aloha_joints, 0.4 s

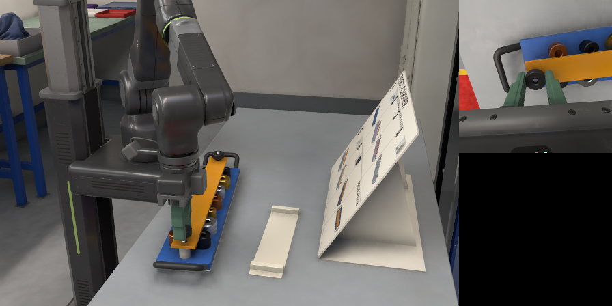R joints 55 46 71 0 63 -58, 332 -508 80, 0 0 -100, -5 100 0, 28. Torso joints 416. Base. Camera 629 -1321 584, -23 89 -38, 97 24 -1
[0.966, 0.795, 1.246, 0.002, 1.095, -1.017, 0.25, 0.416, 0.000, 0.000, 0.000]

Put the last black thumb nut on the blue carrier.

[0.966, 0.807, 1.252, 0.001, 1.079, -1.016, 0.00, 0.416, 0.000, 0.000, 0.000]
